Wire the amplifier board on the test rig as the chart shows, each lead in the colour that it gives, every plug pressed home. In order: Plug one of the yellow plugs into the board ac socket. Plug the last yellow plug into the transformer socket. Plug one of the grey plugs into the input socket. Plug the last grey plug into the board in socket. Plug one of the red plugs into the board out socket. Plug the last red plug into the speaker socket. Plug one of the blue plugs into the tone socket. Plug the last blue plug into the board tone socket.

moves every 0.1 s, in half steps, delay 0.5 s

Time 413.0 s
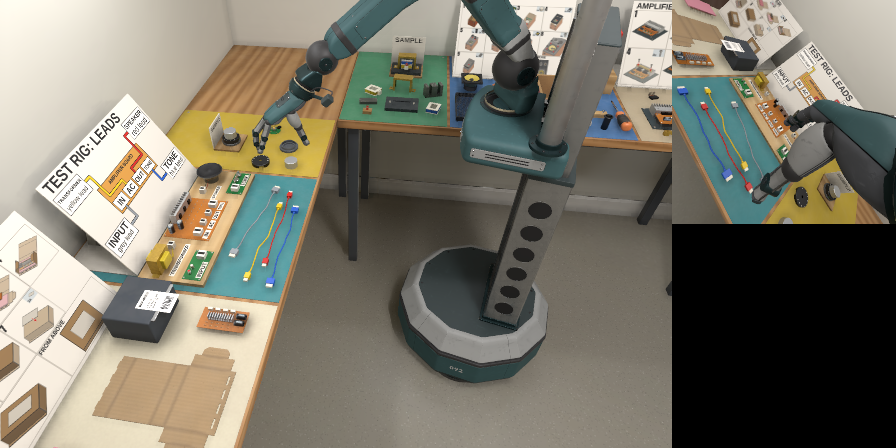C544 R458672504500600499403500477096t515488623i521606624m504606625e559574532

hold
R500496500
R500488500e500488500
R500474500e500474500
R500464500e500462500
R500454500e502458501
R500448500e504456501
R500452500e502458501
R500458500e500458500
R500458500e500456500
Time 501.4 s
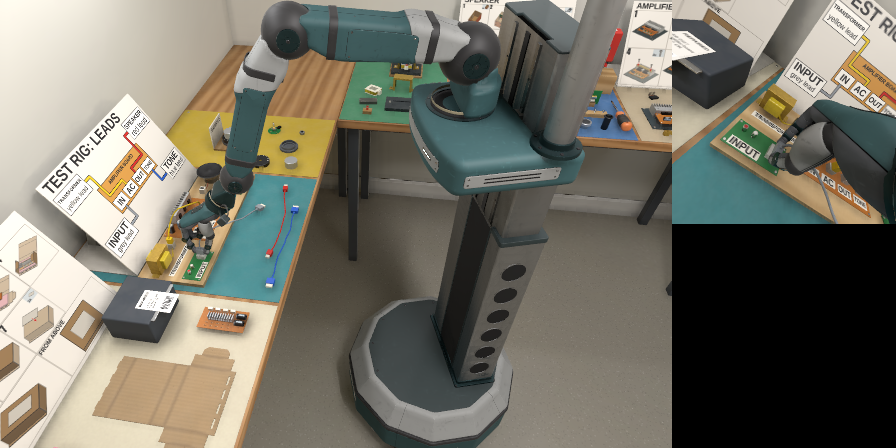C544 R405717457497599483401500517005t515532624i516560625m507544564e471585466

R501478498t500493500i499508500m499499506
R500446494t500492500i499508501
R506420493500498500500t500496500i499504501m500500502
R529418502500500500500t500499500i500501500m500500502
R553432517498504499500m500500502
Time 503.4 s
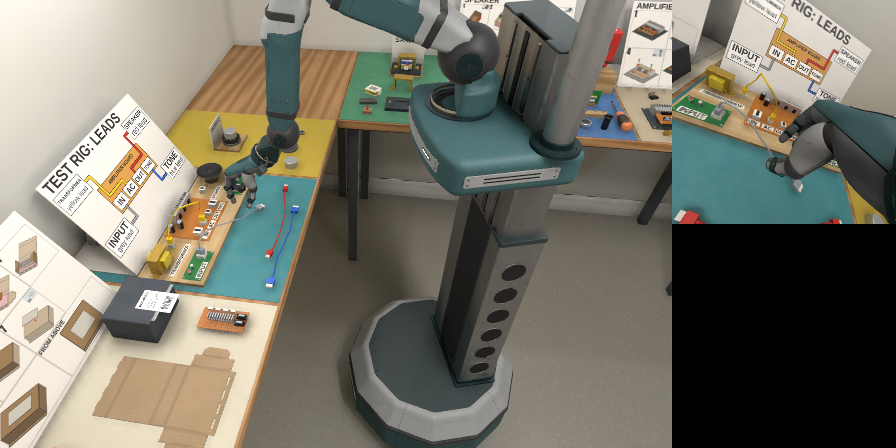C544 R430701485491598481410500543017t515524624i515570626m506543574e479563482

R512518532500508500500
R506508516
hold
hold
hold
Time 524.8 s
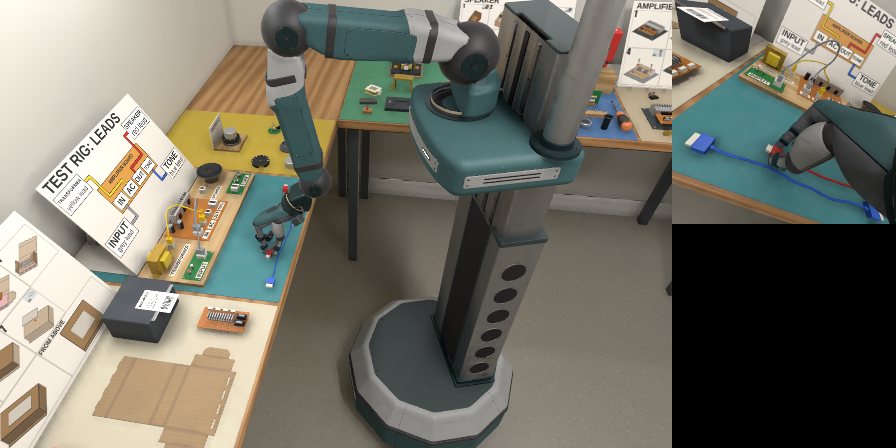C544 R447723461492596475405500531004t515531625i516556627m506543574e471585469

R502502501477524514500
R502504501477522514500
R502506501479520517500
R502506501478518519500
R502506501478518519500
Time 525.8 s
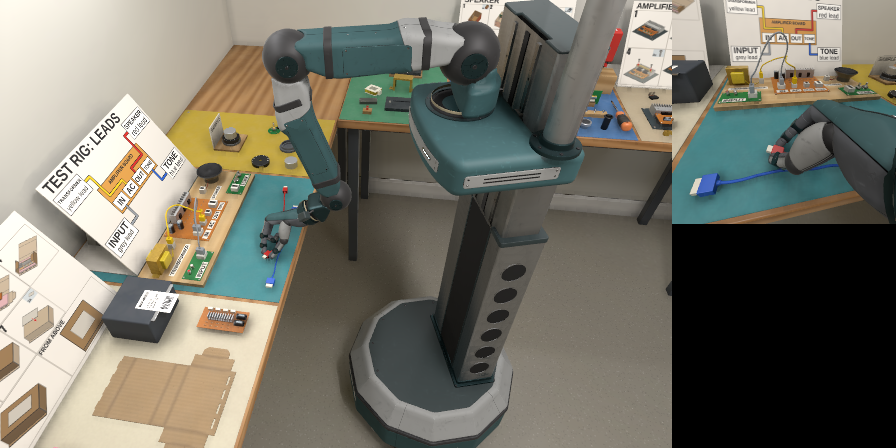C544 R447724460459577451423500564003t515532624i516558626m506543572e470599469

R500508500479508523500
R500504500487506515500
R500502500
R500500500499500502500
hold
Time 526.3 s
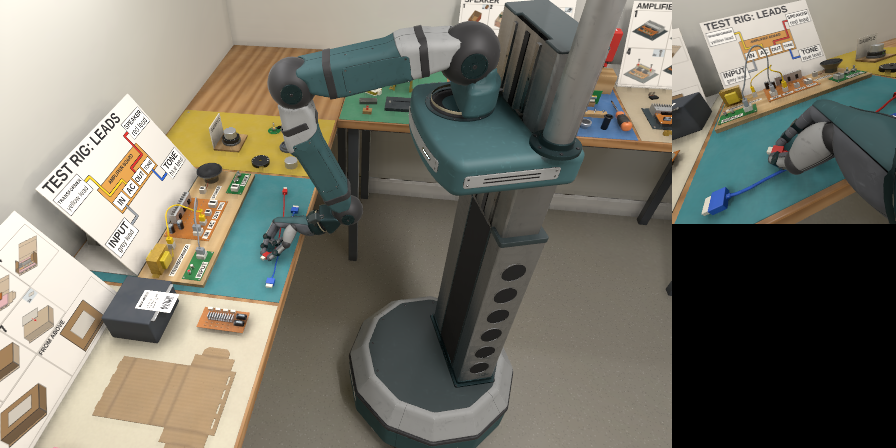C544 R446724460439556444432500573003t516532624i516558626m506543572e471612469

hold
Rt501504499i500496499
Rt500507498i500494498m500500498
R498496499i500493498m500500497
R499488502i501493498m500500497
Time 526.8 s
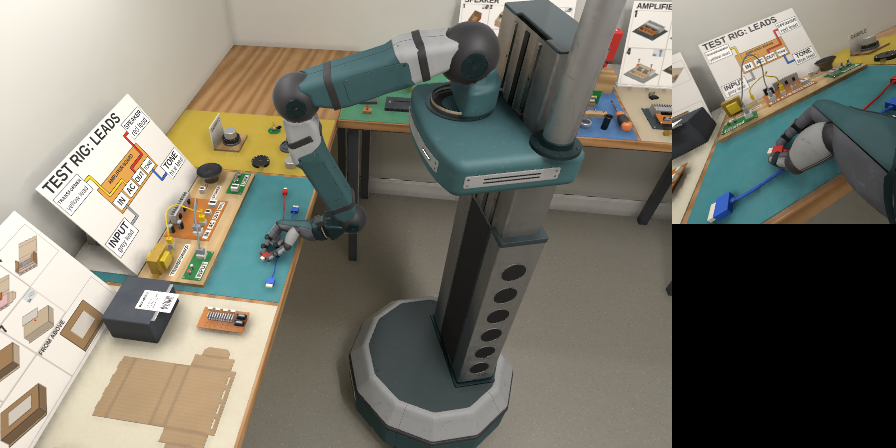C544 R446725459433545441434500575003t516532624i516558626m506543572e472620469

R500468508509500498500t501507498m500500497
R497446518518498495500i501493498m500500497
R494434538526500491500m500500497
R492432558532502490500t501508498i501492498m500500497
R490432566535500487500t501509497i502491497
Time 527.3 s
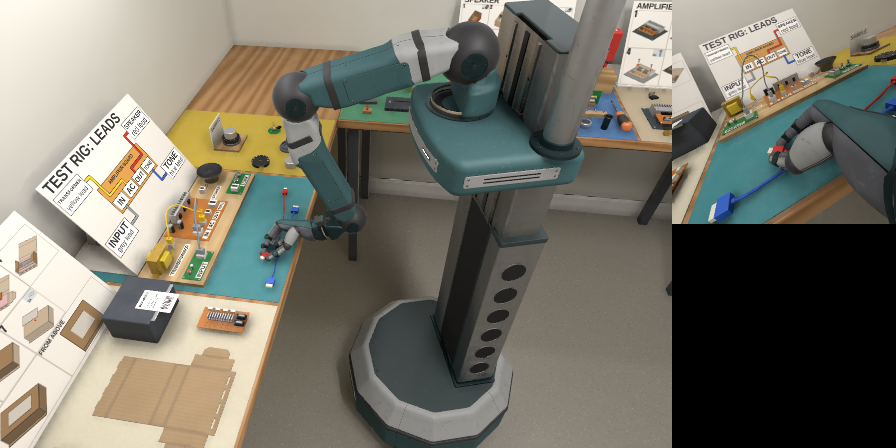C544 R446724459433545441434500575002t515533624i516558625m507543570e472620469

R489432570537500486500m500501498
R490434572535500485500t501510497i502490496m500501498
R492434574535498485500t501511497
R489432576534498483500m500501499
R489434576533496480500i501490497
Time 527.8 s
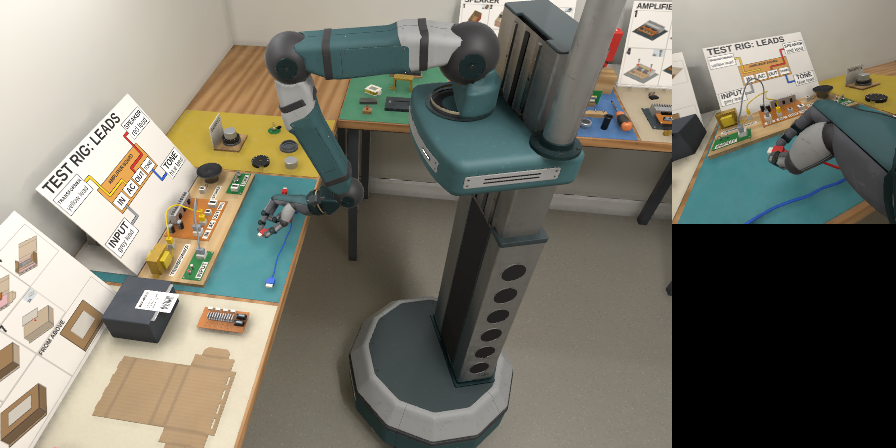C544 R445710469436561453434489574002t516533624i516558626m507544565e470602475

R492432574533494480500
R492430573533492480500
R492430573531492478500
R492430574529490477500
R488434573529488477500
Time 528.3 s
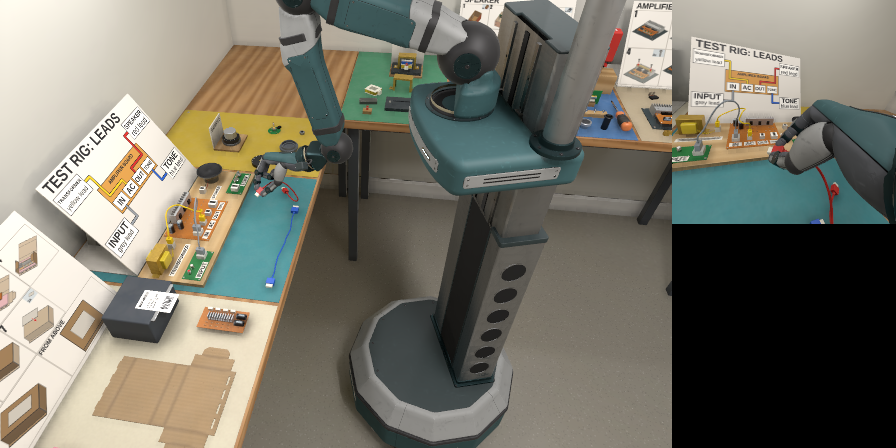C544 R443692490448582475430476567003t516533624i517557625m507545563e476574488

R483446568527486477500
R476474547525482478500
R472504525519480483500
R473530501511484491500
R476542481503490497500
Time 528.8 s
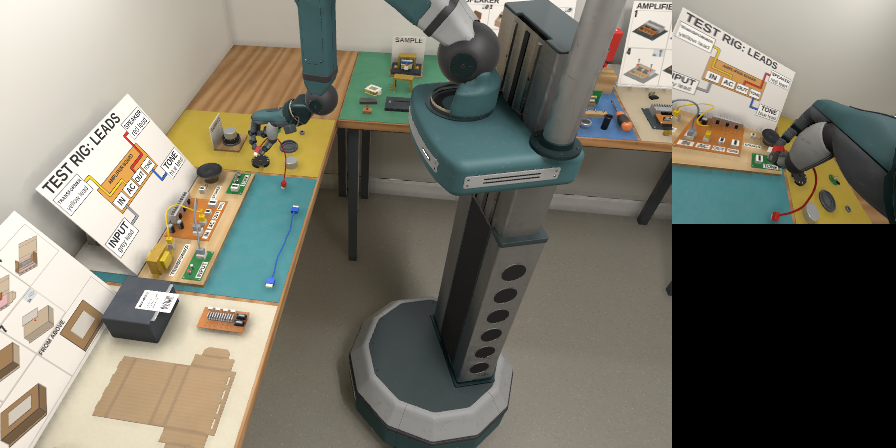C544 R441675510467594497420473553003t516534624i516558626m507545563e492548494

R479544471500492500500
R480544469500492500500
R473542470500492500500
R469538470499492502500
R469536469499492502500
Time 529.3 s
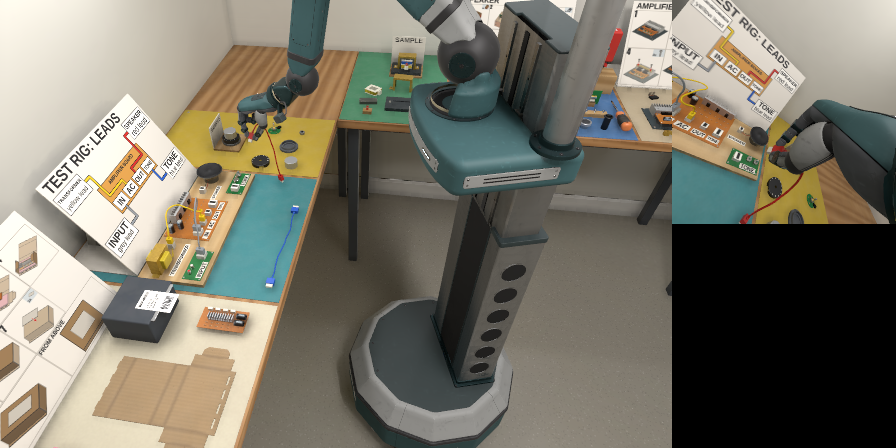C544 R435674517480598510410478537003t516534624i516558626m507545563e496543495

R467536468500492500500
R463536469500492500500
R463536471500492500500
R463536471500492500500
R463536471499492502500
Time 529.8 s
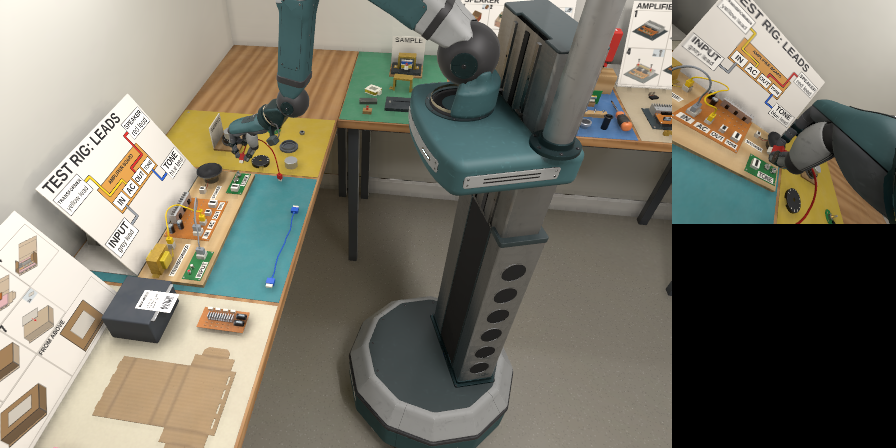C544 R428685510480598508407478530003t516534624i516558626m507545563e488553494

R460534478499494502500
R459534484500494500500
R456534488
R456536488499496502500
R455542489499496502500
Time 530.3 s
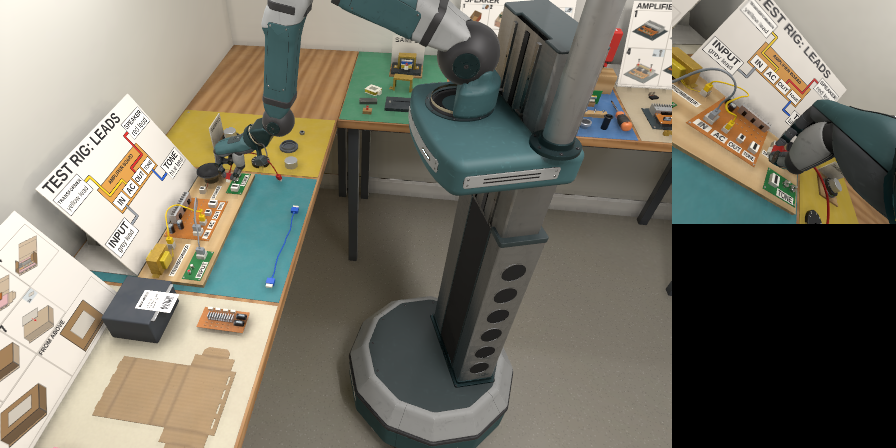C544 R419695502479598507405478523003t516534624i516558626m507545563e481563490

R457546492
R471536494500498500500
R487522496
R496508499
hold
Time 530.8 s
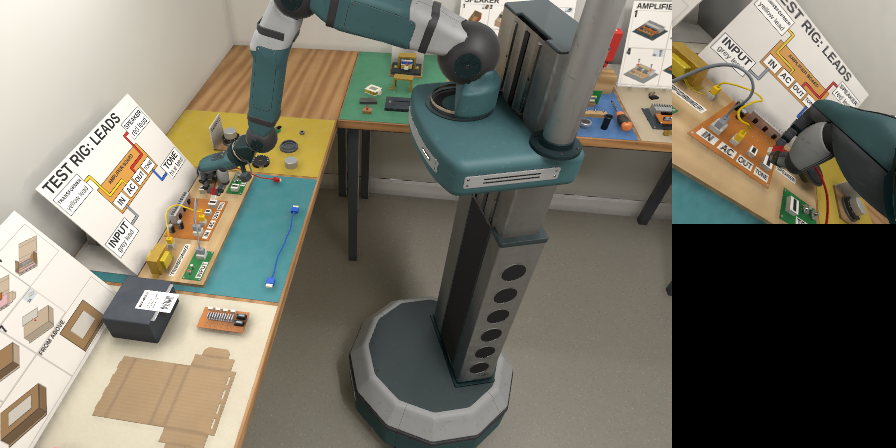C544 R407705498479598506404478519003t516534624i516558626m507545563e475575487

hold
hold
hold
Rt500510497i502489496
hold
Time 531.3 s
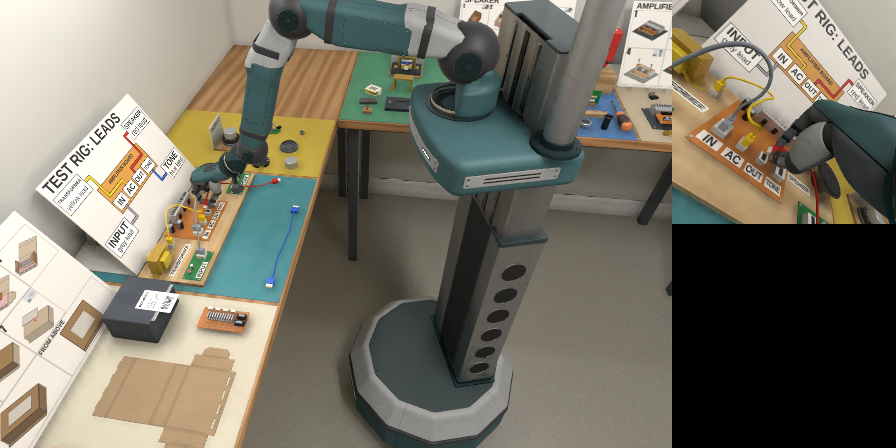C544 R402711497479598506404478517003t516534624i516558626m507545563e473584486

hold
R504508499504498509500
R509516498509496519500
R509518498508496517500
R504514499
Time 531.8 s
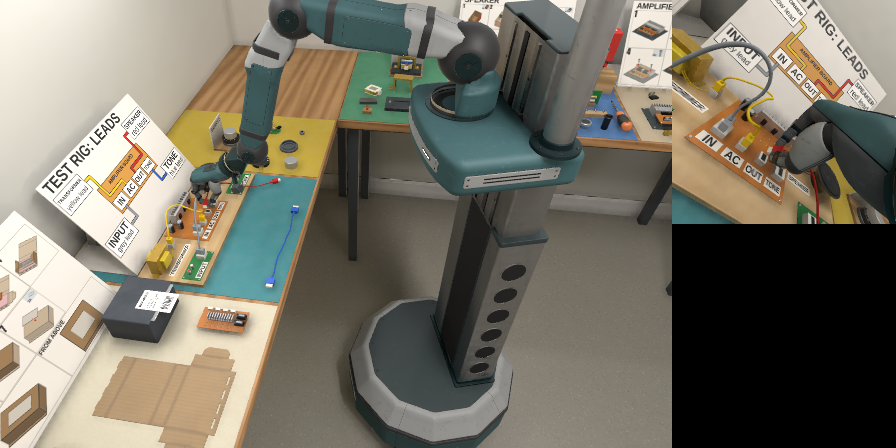C544 R402711497479598506404478517002t516534624i516558626m507545563e473584486

R506508500
R510504501
R505502504498500491500
R496502505495500480500
R493502502496500478500
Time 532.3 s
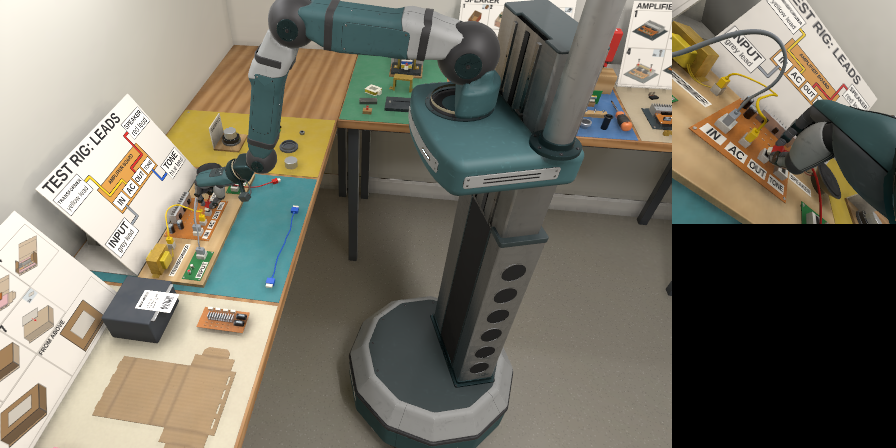C544 R403714497469595509406468514002t516534624i517558626m507545563e472588486

R496504499497500482500
R497504497497500487500
R497504495498498491500
R496502491498498493500
R497502489498498493500
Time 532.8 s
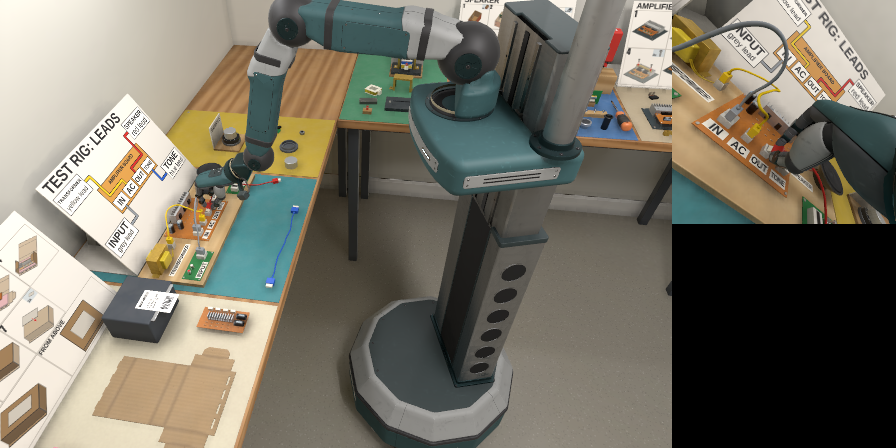C544 R403715498477597508404476515002t516534624i516558626m507545563e472588487

R497502489
R496502491499498496500
R498504493
R499506496
R499506498
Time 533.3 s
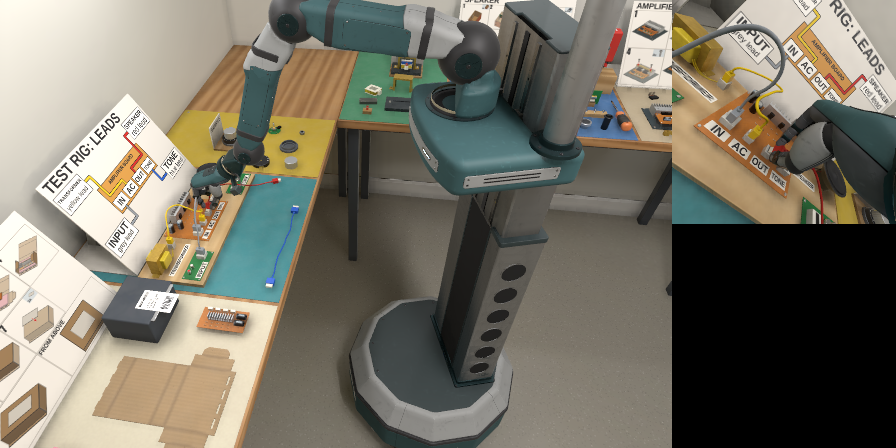C544 R402715497487599506402486515002t515534624i516558626m507545563e473586486

hold
Rt503509498
hold
hold
hold
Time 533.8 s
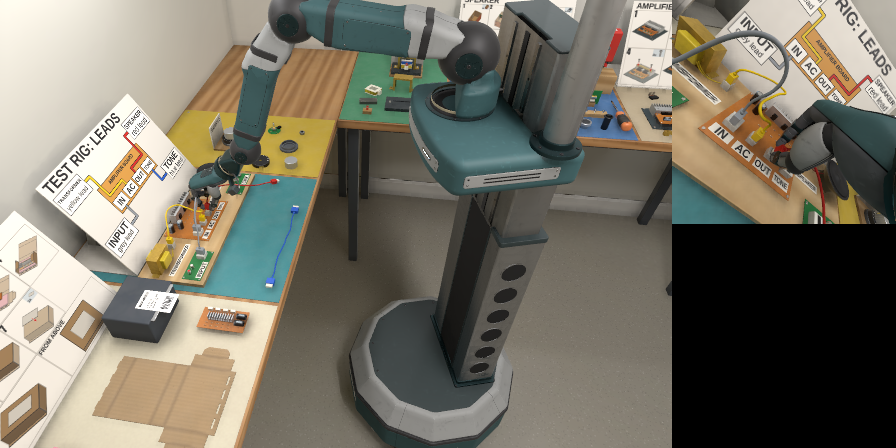C544 R402715496489599505402488514002t514534624i516558626m507545563e472586486

hold
hold
R500504500t501506498i501493498
Rt500501500i500499500
R500504500t500498500i500502500
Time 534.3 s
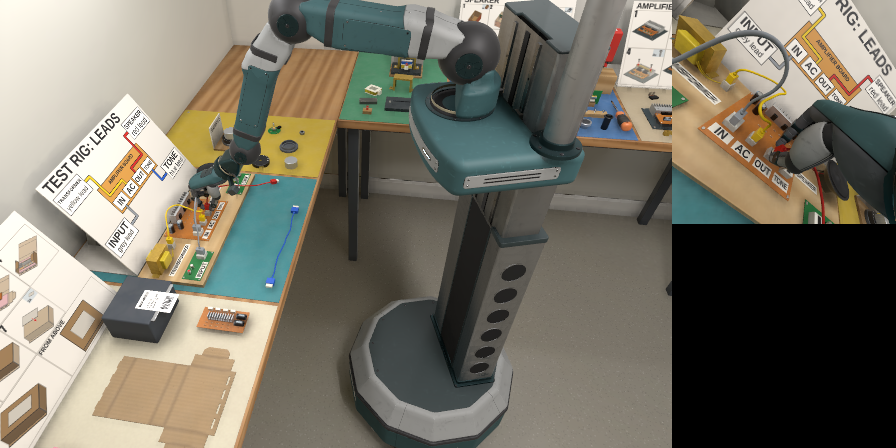C544 R402715496489599505402488514003t515534624i516558625m507545563e472586486

R500502500499500498500t500496500i500503500
R497496503496504486500t500497500
R496488507491506479500t500499500
R496488507494504484500i499502500m500500502
Rt500505500i500494500m500498512
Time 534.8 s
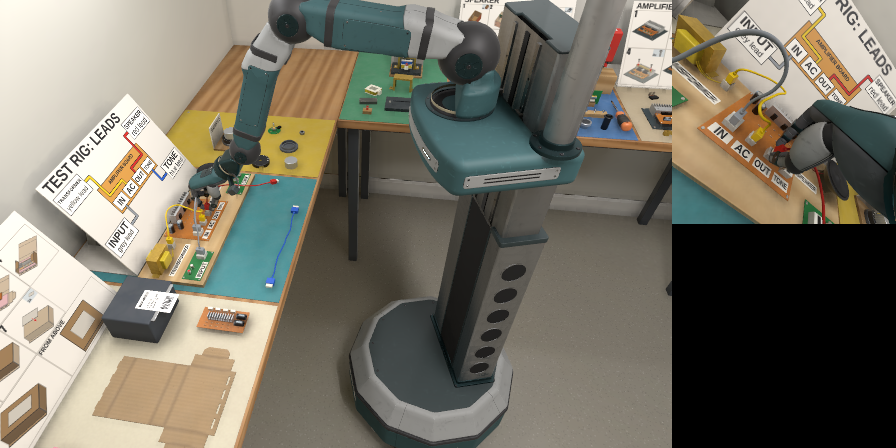C544 R402715496489599505402489514004t515533624i516559626m507545563e472586486

R498500499t500505500i500494500
R498502499t500505500i500493500
R500504500t501504499i501494498m499500502
R501506498t502515495i503484494m500500498
R501510498t502523492i504476490m500500497
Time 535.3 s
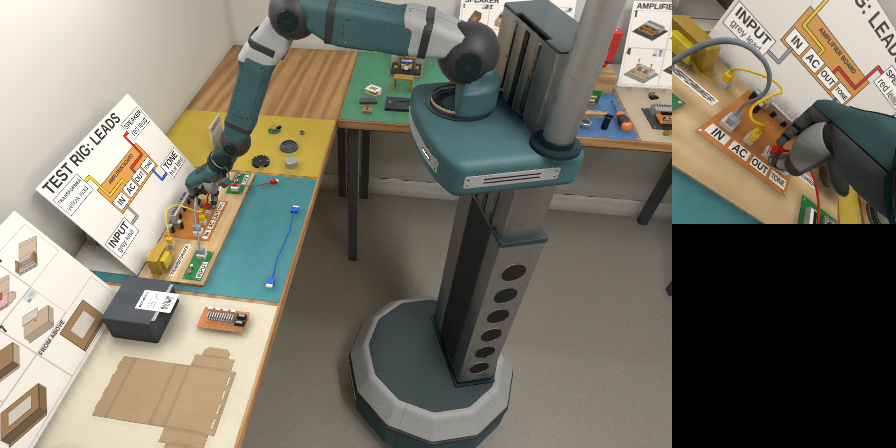C544 R402714497501600502401500517008t515531624i516562626m507545564e473584486

R501514496t503526490i505474488m500500497
R501520498m500500497
R501526498m500500497
R502530499i505475489m500500497
R504530499
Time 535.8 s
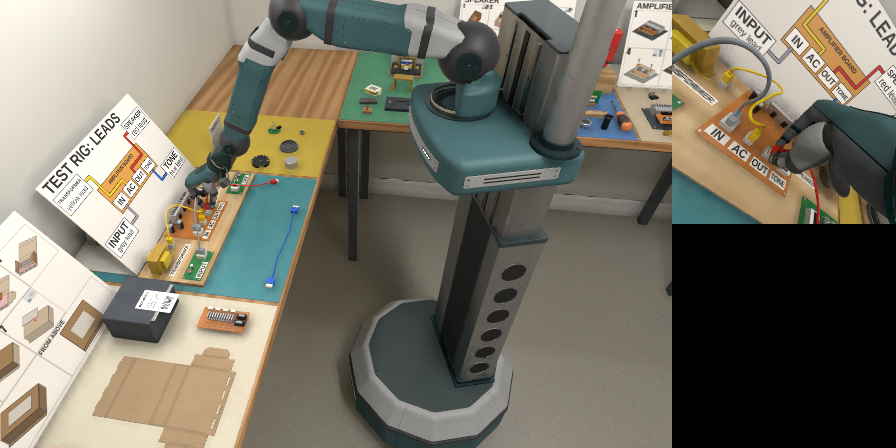C544 R402714497501600502401500517001t515533624i516557626m506543573e473585486

R502526499m500500497
hold
R502518499
R502510499m500500497
R502510499
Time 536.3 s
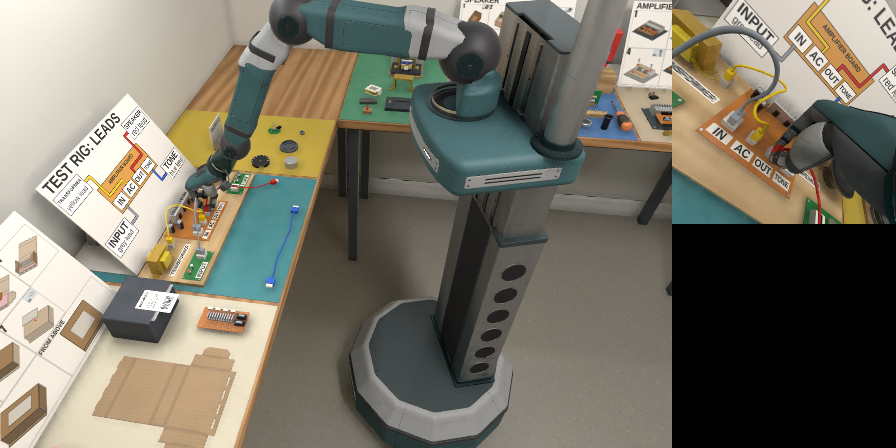C544 R401716496500600502401500517001t515534624i516556626m506543569e472587486

hold
Rm500501498
hold
hold
hold
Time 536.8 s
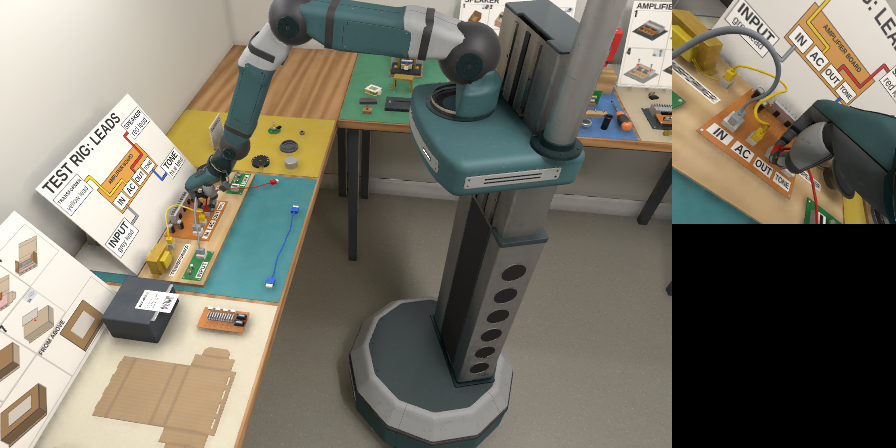C544 R401716496500600501401500517001t515533625i516556626m506544565e472587486

R504510501
R504506501t502518494i503484493m500500502
R502494501t501505498i501498498m500500504
R502478499t500495500i499509500m500498508
R500446492t500494500i499509500m500499509
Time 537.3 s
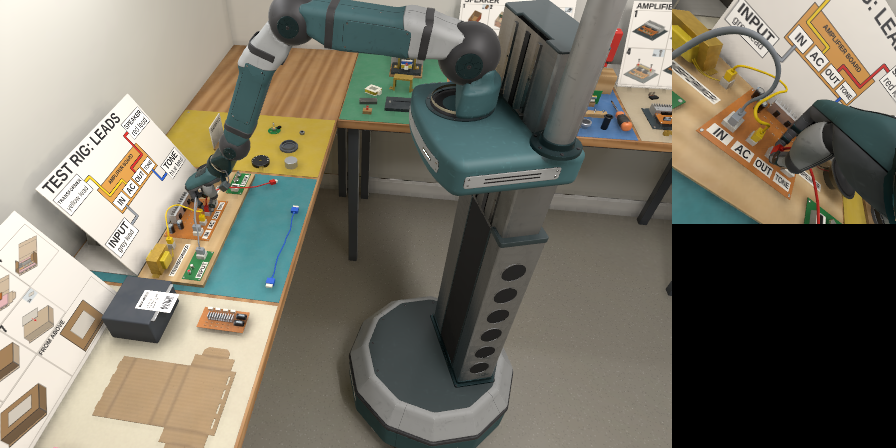C544 R401716496500600501401500517002t515533625i516556626m506545563e472587486

R506418487t500493500i499509500
R535420493498504501500t500497500i500504500m500500502
R568436502496510501500i500501500m500500501
R576464511494512500500
R568488517494514500500
R562502517494514500500
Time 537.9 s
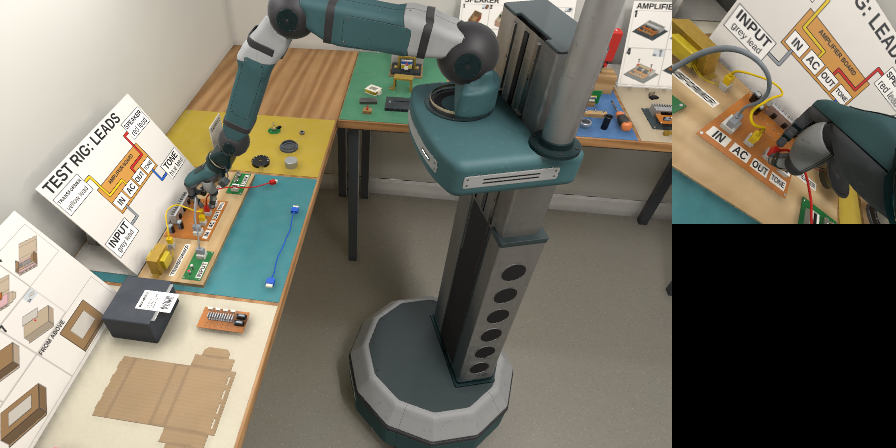C544 R402711496500600501401500517007t515530624i516563626m507543571e473582485

R561504521496514501500
R564506539493522502500
R566508554488532505500
R557512564488536507500
R547514569488536507500
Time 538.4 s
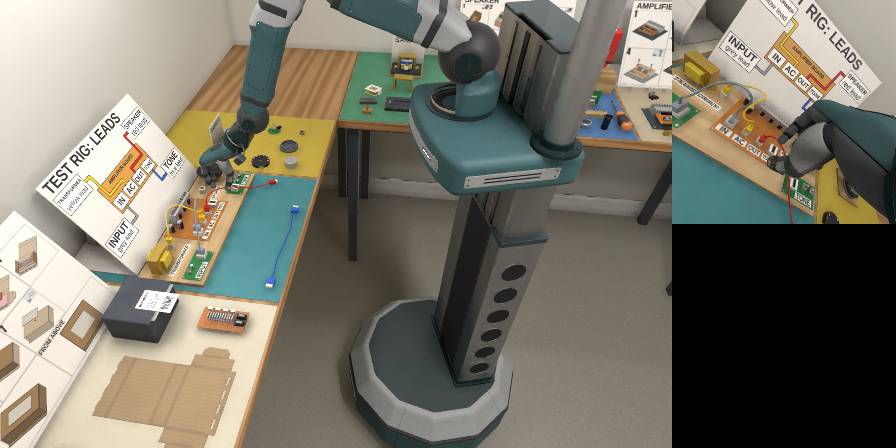C544 R416697496498600497403499525013t515527624i515566626m507543574e479564487

R539514569488536507500
R534514570488536507500
R534516572488536507500
R533520574490534507500
R535530574492530506500
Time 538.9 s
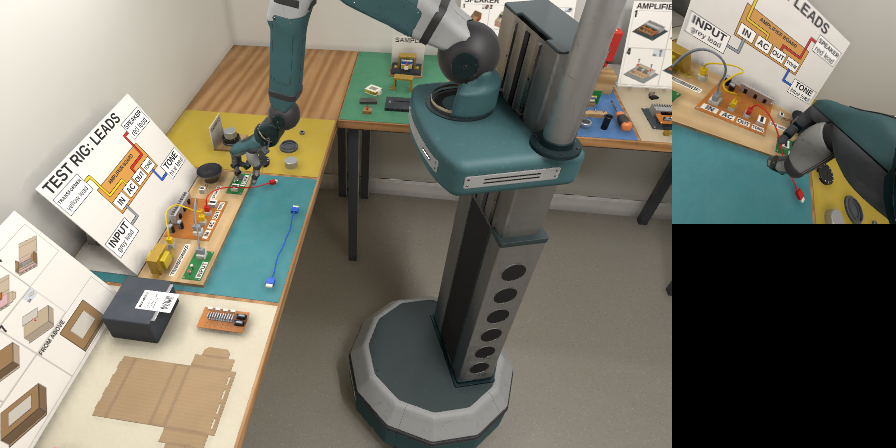C544 R432699507493599490412498547013t515527624i515566626m507543574e483562495

R532536571496524505500
R523530552499516502500
R514522533500508500500
R508510517
hold
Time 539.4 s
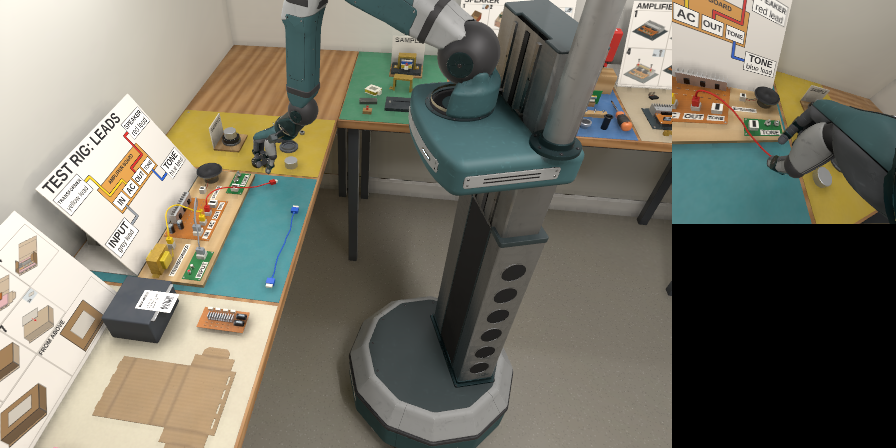C544 R441703524482597483432500573013t515527624i515566626m507543574e486566507

R501500502
hold
R500504500
R495514496
R490528493500498500500
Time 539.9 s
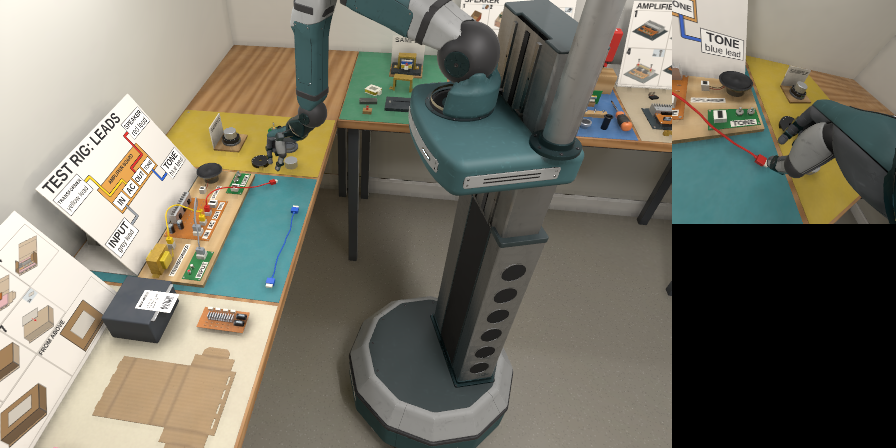C544 R446710536477596483442500581013t515527624i515566626m507543574e488573515

R484542489500496500500
R484550489500496500500
R490544493
R497532497
R501520498
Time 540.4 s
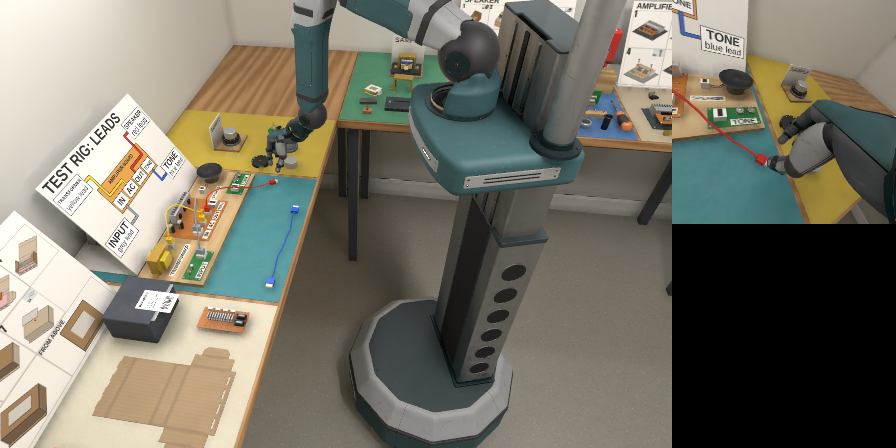C544 R445712536477596483442500581013t515527624i515566626m507543574e488574516

R500512500
R500506500
hold
hold
Rt500505500i500494500
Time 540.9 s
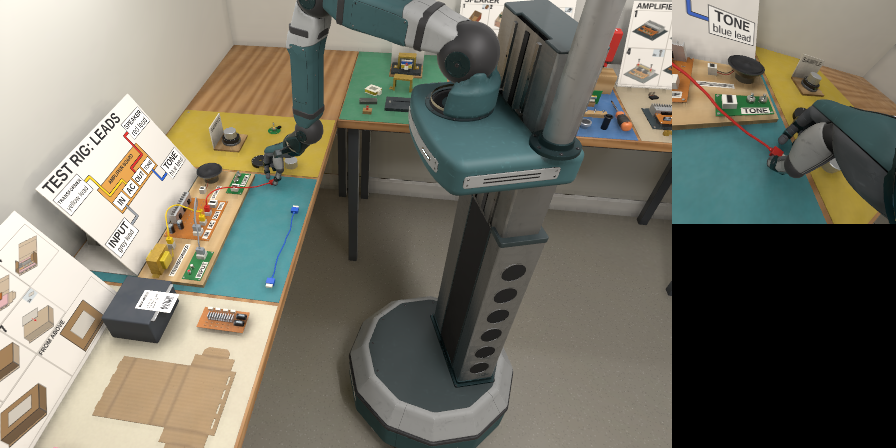C544 R442722534478596483440501580013t515527624i515566626m507543574e484585515

hold
Rt500505500i500494500
Rt500504500i501493500
Rt500504500i501494500
Rt500501500i500497499
Rm500500499
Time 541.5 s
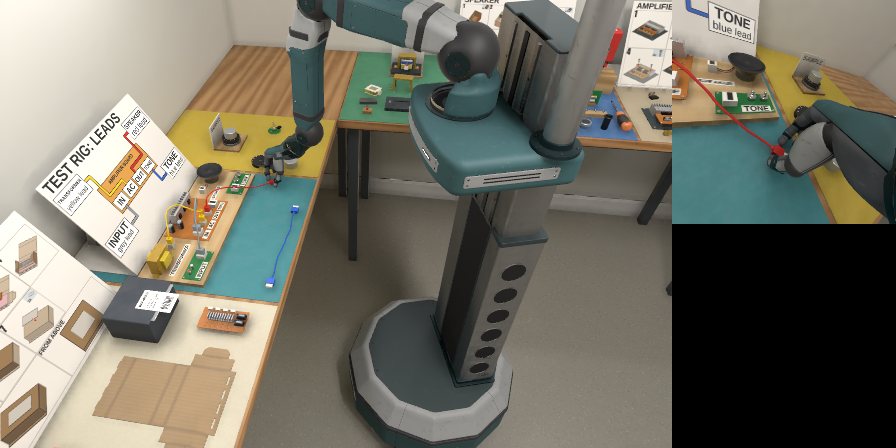C544 R442723534478596483440500580009t515529624i515564626m507543574e484586515

Rt500502499i500498499
R499498498502496499500m500500498
R498494493505490495500
R494490490507484491500
R493490490507482490500
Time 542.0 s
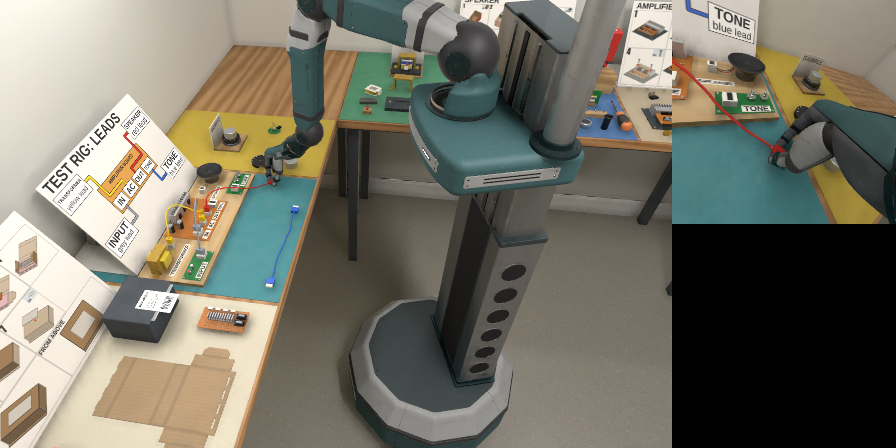C544 R442723534478596483440500580004t515532625i516558626m507543574e484586515

R491492489509482490500
R492494485508480492500
R491498481508480492500
R489498478508480492500
R491500481508480492500
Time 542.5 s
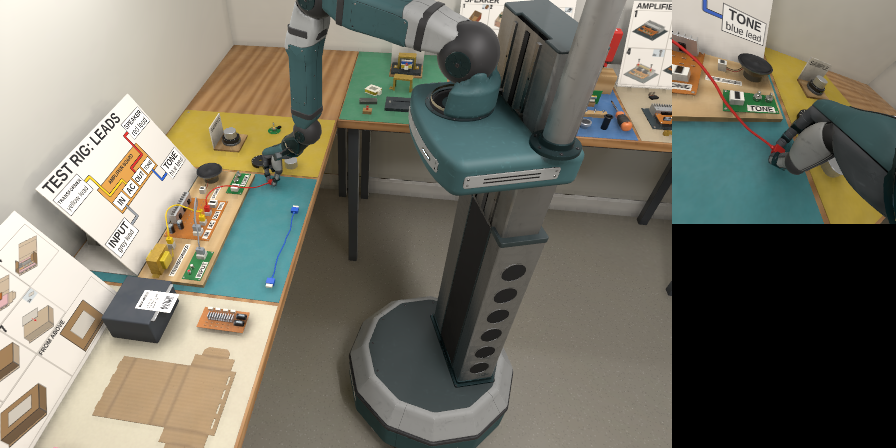C544 R442722532483597485433500575004t515532624i516559626m507544572e484585514

R492504485510480494500
R493506488510480494500
R495506488508482494500
R497504489508482494500
R498504493510482494500
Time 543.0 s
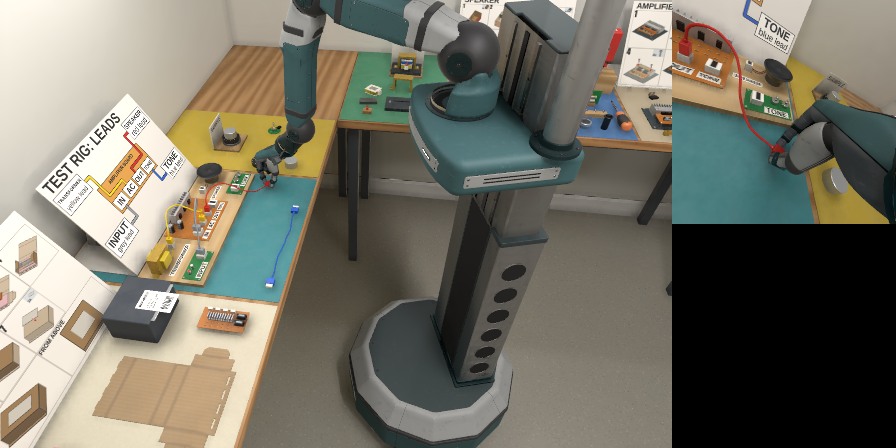C544 R440721528493599491421500561004t515532624i516559626m507544572e482583511

R499504498510484494500
R498506499509484496500
R498504499511484497500
R501500498511484497500
R501500498512484495500
